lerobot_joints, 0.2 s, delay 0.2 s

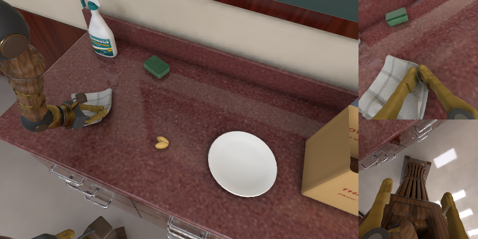R joints 154 2 58 113 -29 -58 71, 299 19 1143, 0 -1 -100, 0 -100 1, 100. L joints 122 21 -28 131 161 -68 12, 398 471 924, 74 28 -61, 36 -93 1, 2. Torso joints 443. Camera 443 -20 1574, 25 47 -85, 92 -39 6
{"right_j1.pos": 154.2, "right_j2.pos": 2.1, "right_j3.pos": 58.1, "right_j4.pos": 113.0, "right_j5.pos": -28.5, "right_j6.pos": -57.5, "right_j7.pos": 71.3, "right_grip.pos": 100, "left_j1.pos": 121.8, "left_j2.pos": 21.2, "left_j3.pos": -28.0, "left_j4.pos": 131.2, "left_j5.pos": 161.1, "left_j6.pos": -67.7, "left_j7.pos": 12.3, "left_grip.pos": 2, "t1.pos": 442.8}

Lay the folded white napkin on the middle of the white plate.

{"right_j1.pos": 154.3, "right_j2.pos": 2.2, "right_j3.pos": 58.1, "right_j4.pos": 113.0, "right_j5.pos": -28.5, "right_j6.pos": -57.6, "right_j7.pos": 71.2, "right_grip.pos": 100, "left_j1.pos": 122.8, "left_j2.pos": 12.8, "left_j3.pos": -25.0, "left_j4.pos": 115.3, "left_j5.pos": 164.2, "left_j6.pos": -48.0, "left_j7.pos": 20.4, "left_grip.pos": 0, "t1.pos": 442.0}
